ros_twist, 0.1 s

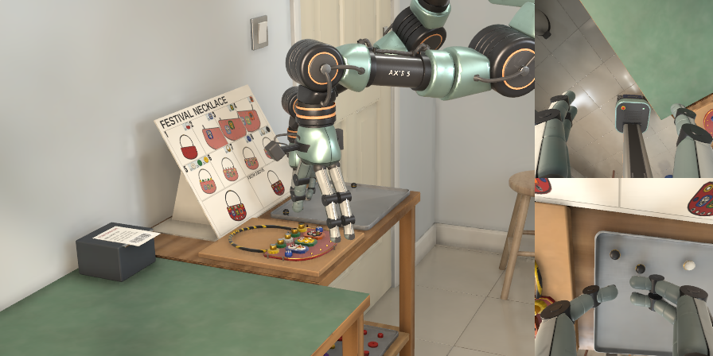R 331 -507 37, -1 0 -100, -68 -73 1, 14, tips 0 -16 129, 12 15 131, -12 15 130. L 614 134 244, 0 0 -100, 0 -100 0, 126, tips 0 75 145, 12 -74 147, -12 -74 147. Base. Camera 1196 1283 699, -38 -88 -29, -91 41 -4

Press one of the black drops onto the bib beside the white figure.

right_twist: {linear: {x: -0.008, y: -0.070, z: -0.040}, angular: {x: 0.00, y: 0.00, z: 0.00}}
right_gripper: {position: 0.014}
right_thumb: {thumb_x: 0.000, thumb_y: 0.000, thumb_z: 0.000}
right_index: {index_x: 0.000, index_y: 0.000, index_z: 0.000}
right_middle: {middle_x: 0.000, middle_y: 0.000, middle_z: 0.000}
left_twist: {linear: {x: 0.000, y: 0.000, z: 0.000}, angular: {x: 0.00, y: 0.00, z: 0.00}}
left_gripper: {position: 0.126}
left_thumb: {thumb_x: 0.000, thumb_y: 0.000, thumb_z: 0.000}
left_index: {index_x: 0.000, index_y: 0.000, index_z: 0.000}
left_middle: {middle_x: 0.000, middle_y: 0.000, middle_z: 0.000}
cmd_vel: {linear: {x: 0.000, y: 0.000}, angular: {z: 0.00}}
